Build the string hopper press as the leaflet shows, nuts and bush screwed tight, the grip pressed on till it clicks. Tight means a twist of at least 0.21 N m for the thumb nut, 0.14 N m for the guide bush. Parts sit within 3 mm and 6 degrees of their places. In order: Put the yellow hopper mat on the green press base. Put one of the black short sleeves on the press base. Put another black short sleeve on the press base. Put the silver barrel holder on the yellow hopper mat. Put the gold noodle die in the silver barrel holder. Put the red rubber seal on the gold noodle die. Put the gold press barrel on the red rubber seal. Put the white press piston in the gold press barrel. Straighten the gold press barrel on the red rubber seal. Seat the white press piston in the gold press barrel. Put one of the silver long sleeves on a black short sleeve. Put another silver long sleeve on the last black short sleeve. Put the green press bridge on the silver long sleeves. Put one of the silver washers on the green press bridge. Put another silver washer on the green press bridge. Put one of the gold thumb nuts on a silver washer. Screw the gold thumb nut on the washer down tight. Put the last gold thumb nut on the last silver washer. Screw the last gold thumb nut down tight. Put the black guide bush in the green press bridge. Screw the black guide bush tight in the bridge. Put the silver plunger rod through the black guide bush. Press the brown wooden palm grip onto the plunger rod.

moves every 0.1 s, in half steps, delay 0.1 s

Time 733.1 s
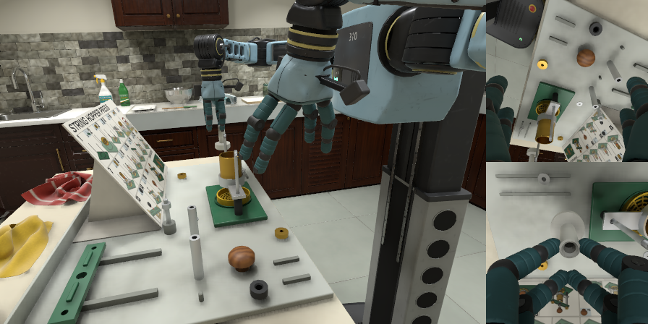C520 R477540459502600501521500402014t519487631i519518631m481506630r481495630e516491525 L518531351484596522418499443112t518566631i519434631m481434631r481566631e587494298

R508398477
R512418461
R516446439
R518470418
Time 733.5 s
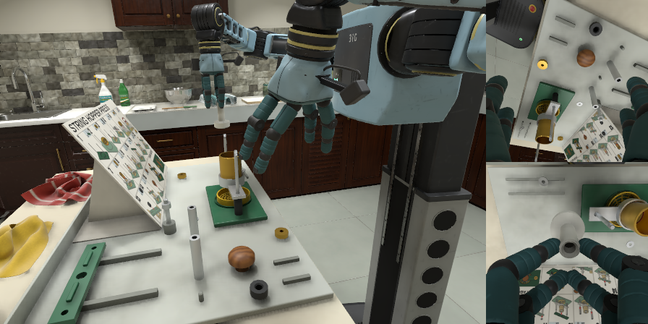C520 R478526455502600501521501402014t519487631i519518631m481506630r481495630e514486521 L518531351484596522418499443112t518566631i519434631m481434631r481566631e587495298

R521488405
R523496398
R524498393e470482417
R523500398e479470419
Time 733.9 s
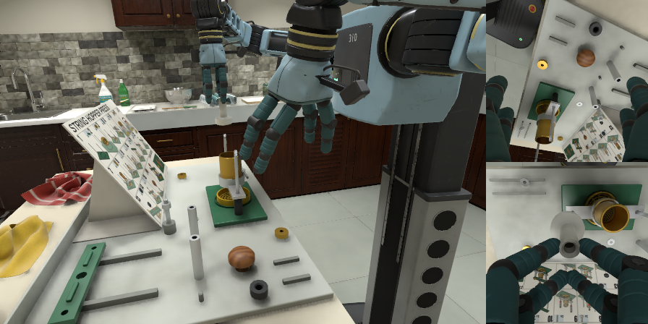C520 R482522437502600502521501402014t519487631i519518631m481506630r481495630e507483506 L518531351484596521418499443112t518566631i519434631m481434631r481566631e587494297

R519506405
R517522427
R511540451
R506550477
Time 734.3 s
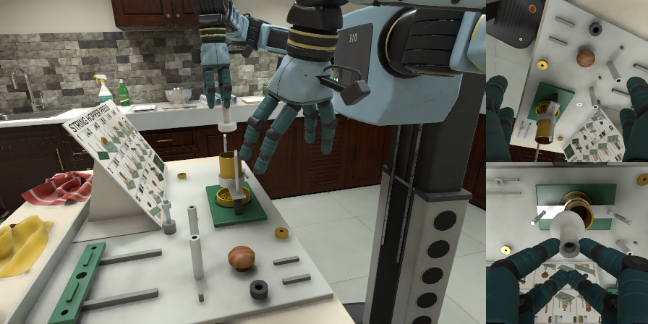C520 R484523423503600502521501402014t519487631i519518631m481506630r481495630e505480496 L518531351484596522418499443112t518566631i519434631m481434631r481566631e587495298

R504546493
R502532501
hold
R502504501
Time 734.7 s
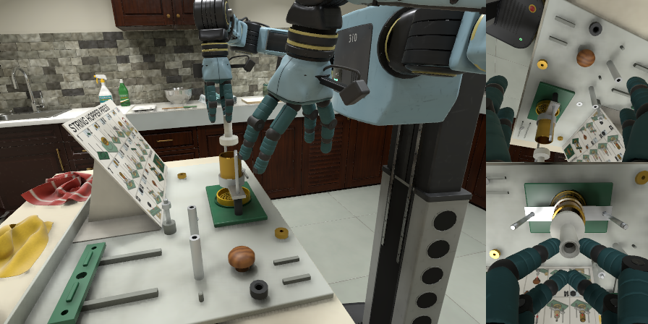C520 R485531420502600501521501402014t519487631i519518631m481506630r481495630e504483494 L518531351484596522418499443112t518566631i519434631m481434631r481566631e587495298

hold
hold
hold
R501502504498500501500
R503506503
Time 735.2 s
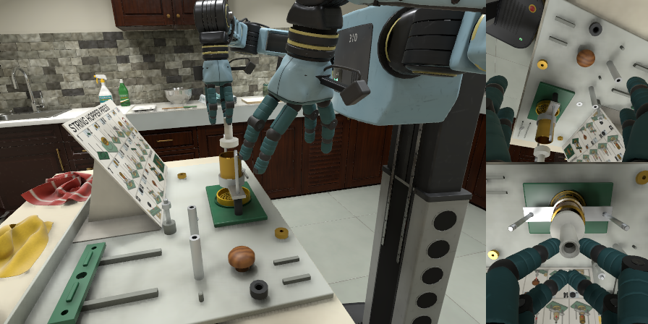C520 R485532420502600501521501402014t519487631i519518631m481506630r481495630e504483494 L518531351484596522418499443112t518566631i519434631m481434631r481566631e587495298

R503512503496500501500
R503516503496500499500
R501518504496500499500
R501516504
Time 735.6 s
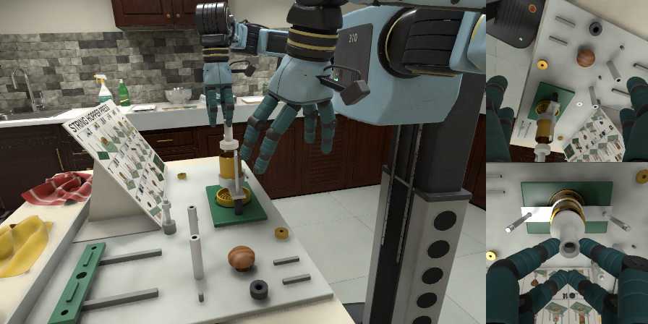C520 R485533420502600499521499402014t519487631i519518631m481506630r481495630e504484495 L518531351484596522418499443112t518566631i519434631m481434631r481566631e587495298

R503512503498500501500
hold
hold
hold
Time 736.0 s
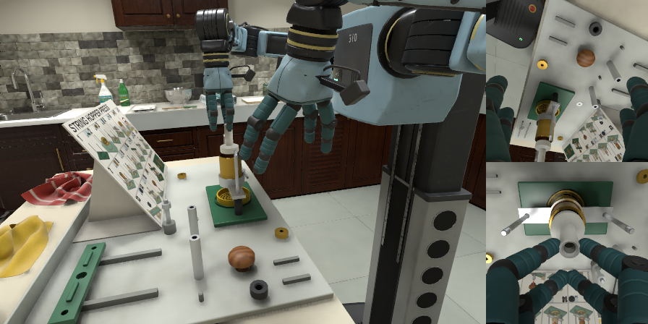C520 R485536420502600498521498402014t519487631i519518631m481506630r481495630e504486496 L518531351484596522418499443112t518566631i519434631m481434631r481566631e587495298

R501500502
R501504502t500509497i500481493
R501508502
R503510503
R503510503
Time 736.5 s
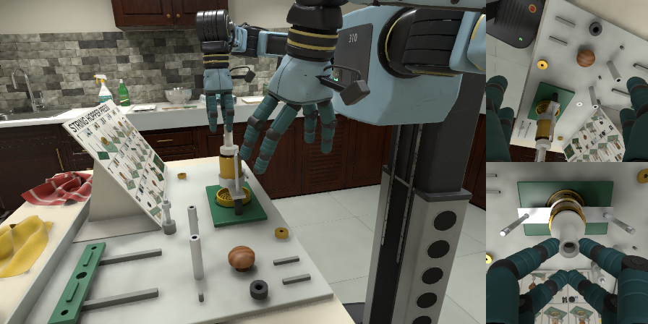C520 R485537420502600498521498402014t519487631i519517631m481506630r481495630e504486496 L518531351484596522418499443112t518566631i519434631m481434631r481566631e587495298

R503510503t500511496i500483493
R502510501
R502510501
R502510501
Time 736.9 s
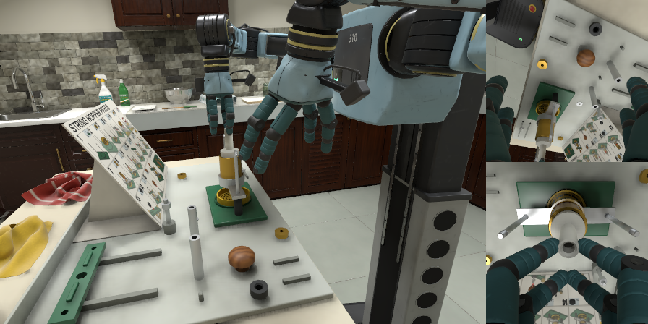C520 R485539420502600498521498402014t519487631i519517631m481506630r481495630e504487496 L518531351484596522418499443112t518566631i519434631m481434631r481566631e587495298

R503510503
R503510503
R503510503
R502510501
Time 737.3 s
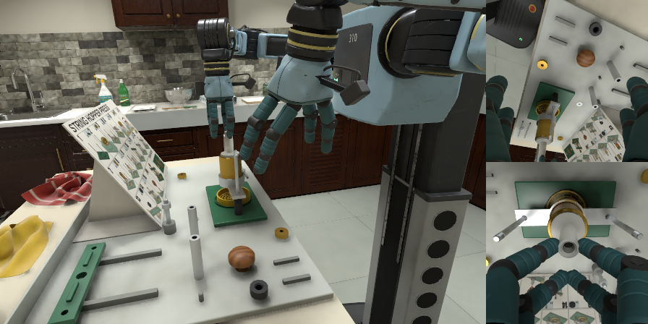C520 R485541420502600498521498402014t519487631i519517631m481506630r481495630e504488496 L518531351484596522418499443112t518566631i519434631m481434631r481566631e587495298

R502510501
R502510501
R502512501
R502512501
